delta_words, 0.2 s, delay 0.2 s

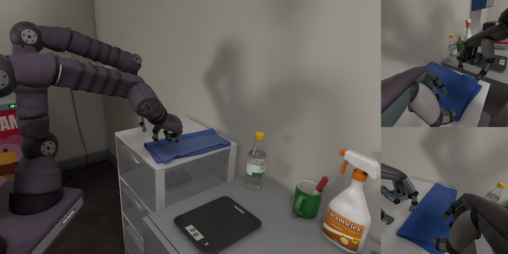R -87 432 931, -21 90 39, 88 0 47, 21, tips 15 15 140, 15 68 141, 6 35 79, -9 32 70, -22 32 63. L -146 431 1033, 2 91 -40, -100 1 -3, 21, tips 14 -16 140, 15 -68 140, 6 -35 80, -9 -32 70, -22 -32 63. Camera 509, 1 38 93, 100 -2 0

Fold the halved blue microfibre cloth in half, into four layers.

R down 1 tipnear 1 tipright 1 open 1t501501500i500500500m500500500r500500500l500500500 L left 5 down 2 near 2 tipnear 1 cw 1 open 1t500500500i500500500m500500500r500500500l500500500
